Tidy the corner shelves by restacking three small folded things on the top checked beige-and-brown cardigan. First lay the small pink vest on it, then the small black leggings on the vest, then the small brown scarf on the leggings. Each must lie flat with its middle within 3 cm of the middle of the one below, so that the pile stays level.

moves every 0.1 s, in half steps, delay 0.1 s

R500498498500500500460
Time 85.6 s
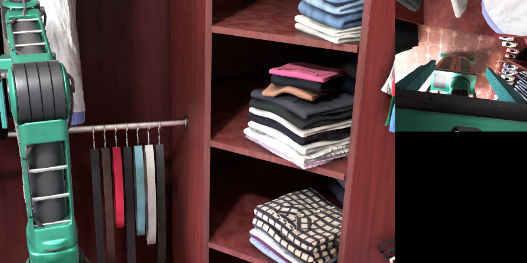C521 R397633609500600500598500521128e429581510

R512496498504504502460
R528494500510510506460
R546490502514518510460
R558488508518524514480
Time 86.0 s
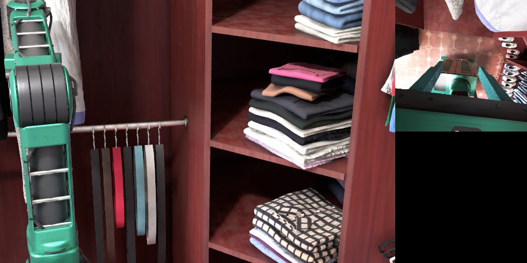C521 R404632610495600507599504512088e433582505

R566486508522528514500
R570484506524528514500
R570484508524528514500
R572484508524528514500
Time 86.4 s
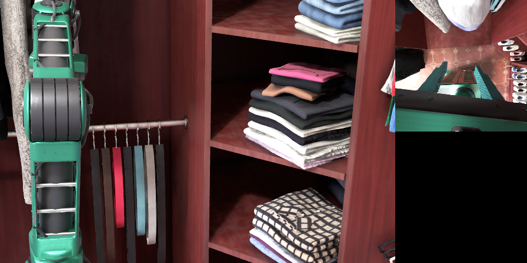C521 R419629612487596526599515493070e441586494

R570484508522528514500
R570482506522528514500
R570484508522528514500
R570482506522528514500
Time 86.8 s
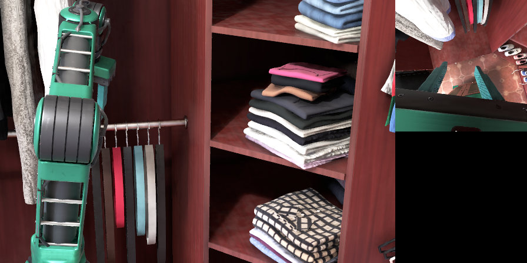C521 R433626614484589543593528477070e447591484

R574482508524528514500
R572482506522528514500
R572482506522528514500
R572482506522528514500
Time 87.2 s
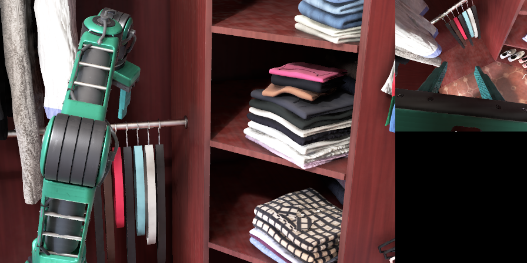C521 R449623616486579560583542464070e452597475

R574482506522528514500
R576482508522530514500
R574482506522530514500
R574482504522530514500
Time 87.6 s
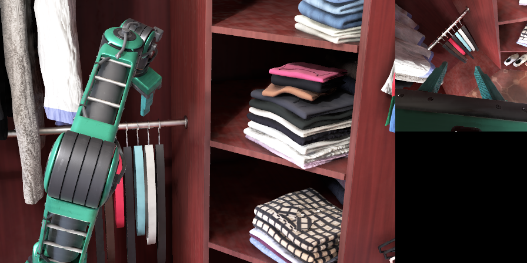C521 R462620618491569572571555456070e455602468

R574482504522528514500
R576482504522528514500
R576480504522528514500
R576480504522530512500e516502506
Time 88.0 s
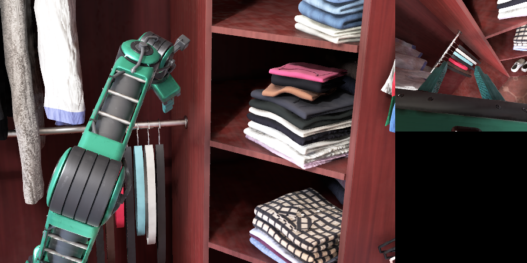C521 R480616620501555584553571453070e457607463

R576482504522530514500e516500508
R576482502522528514500e512496510
R576482502522530514500
R580482502522530514500e486480518
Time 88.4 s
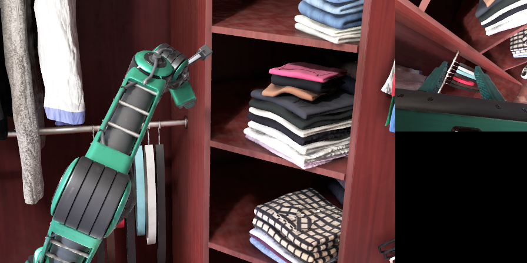C521 R494613621513543589537581455070e459610460

R576482502522528514500e480472524
R578482500522530514500e490476526
R578482500522530514500
R578482500520530514500
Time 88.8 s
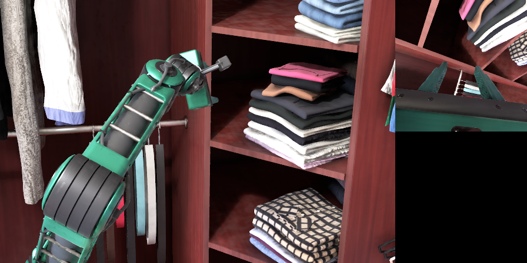C521 R513609622530531590516592464070e457608461

R578482498520530514500
R578482498522530516500
R578484498522528514500
R578484498522530514500
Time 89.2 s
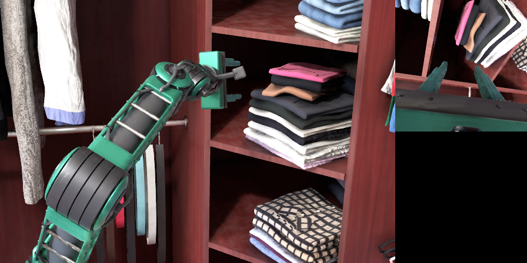C521 R529606623545521587499597476070e458606464

R568486496518526512500
R554488496514522510500
R532492498508514506500
R514496498504506502500
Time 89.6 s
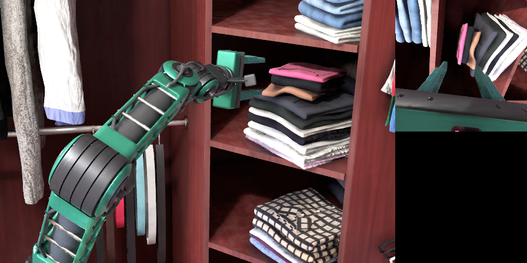C521 R538604623555518582491598485070e458602469

hold
hold
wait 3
R500498494
hold
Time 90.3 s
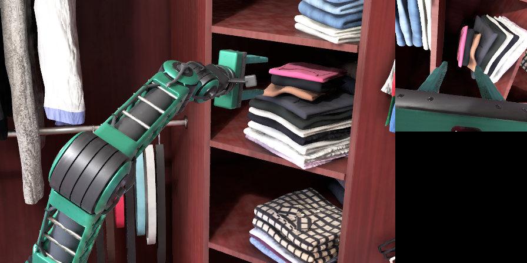C521 R539604622555517581491599486070e458602469

hold
hold
R502498502500500500460
R500498524
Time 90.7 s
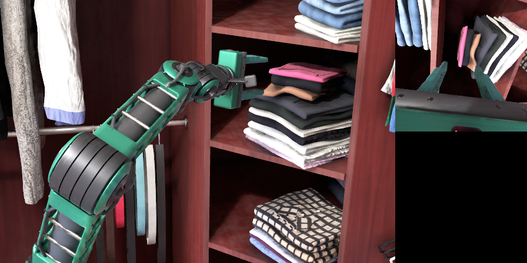C521 R539603622555517581491599486070e458602469

R498496552502498500500e524468568
R496494580504496498500
R500492594504496498500
R502494602504496498500
